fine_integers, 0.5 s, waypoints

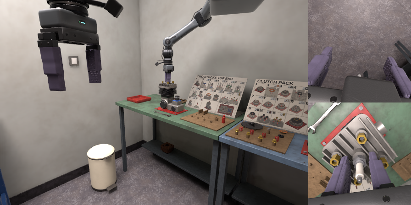R 383 -546 234, 0 0 -100, 53 -85 0, 34. L 325 458 361, 0 0 -100, 0 -100 0, 94. Base. Camera 69 732 403, 31 -92 -25, -95 -32 -1
38279,-54634,23419,30178,8697,39,3371,32487,45803,36131,-31412,-1,0,9400,0,0,0

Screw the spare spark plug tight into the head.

38282,-54638,23369,30179,8683,58,0,32495,45783,36121,-31418,-6,-3,9400,0,-4,0
